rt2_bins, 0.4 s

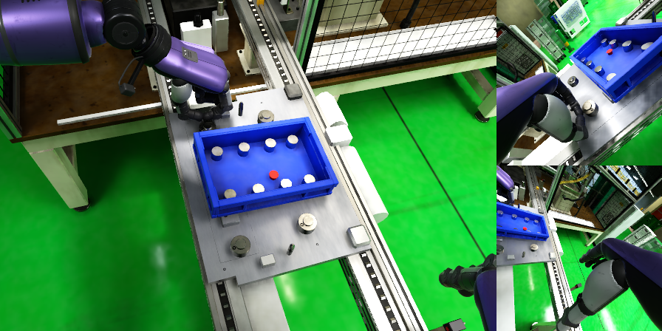R 597 -490 283, 0 0 -100, 100 0 0, 168, tips 26 -18 216, 37 182 218, 7 183 219, -22 184 213, -49 181 180. L 934 118 11, 0 -1 -100, -61 79 0, 0, tips 30 -70 196, 32 -92 198, 12 -78 113, -17 -74 100, -38 -72 91. Camera 382 -254 864, 48 20 -85, 48 -88 7

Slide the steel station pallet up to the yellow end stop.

0 128 128 128 128 128 128 0 128 128 128 128 128 128 128 128 128 128 128 128 128 128 128 107 106 128 128 128 128 255 128 128 128 128 128 128 128 128 128 128 128 128 128 128 128
